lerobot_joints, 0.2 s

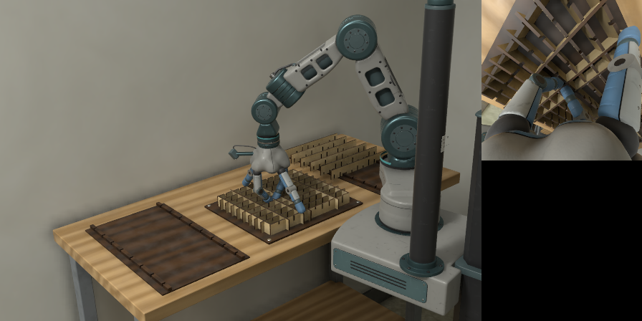R joints 53 -86 19 117 3 46 131, 450 39 33, -1 -4 -100, -17 -98 4, 0, tips 0 -8 157, 117 0 144, 0 9 157, -117 0 144. Torso joints 581. Base. Camera -581 1227 776, 64 -67 -37, -73 -68 -4
{"j1.pos": 53.3, "j2.pos": -86.0, "j3.pos": 19.2, "j4.pos": 116.7, "j5.pos": 2.7, "j6.pos": 45.8, "j7.pos": 130.6, "grip.pos": 0, "thumb_x.pos": 0.0, "thumb_y.pos": -8.3, "thumb_z.pos": 156.6, "index_x.pos": 117.1, "index_y.pos": 0.0, "index_z.pos": 144.2, "middle_x.pos": 0.0, "middle_y.pos": 8.6, "middle_z.pos": 157.1, "ring_x.pos": -117.4, "ring_y.pos": 0.0, "ring_z.pos": 143.9, "t1.pos": 581.1, "forward.pos": 0.0, "left.pos": 0.0, "turn_left.pos": 0.0}

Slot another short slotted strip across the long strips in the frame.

{"j1.pos": 53.3, "j2.pos": -85.9, "j3.pos": 18.9, "j4.pos": 116.6, "j5.pos": 2.6, "j6.pos": 46.3, "j7.pos": 130.5, "grip.pos": 1, "thumb_x.pos": 0.0, "thumb_y.pos": -11.5, "thumb_z.pos": 156.6, "index_x.pos": 116.5, "index_y.pos": 0.0, "index_z.pos": 144.7, "middle_x.pos": 0.0, "middle_y.pos": 11.7, "middle_z.pos": 157.1, "ring_x.pos": -118.0, "ring_y.pos": 0.0, "ring_z.pos": 144.0, "t1.pos": 581.1, "forward.pos": 0.1, "left.pos": 0.0, "turn_left.pos": 0.0}
